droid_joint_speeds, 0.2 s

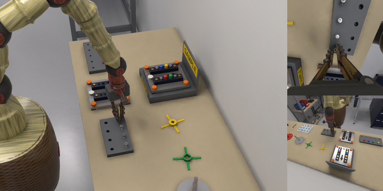R joints -13 15 42 102 0 20 -88, 475 106 52, 0 0 -100, -98 -20 0, 10. Torso joints 269. Base. Camera 308 -1055 1298, 17 70 -69, 97 -23 0

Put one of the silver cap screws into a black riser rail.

[-0.03, -0.16, -0.10, 0.08, -0.01, 0.19, -0.17, 1.00, 0.000, 0.000, 0.000, 0.00]
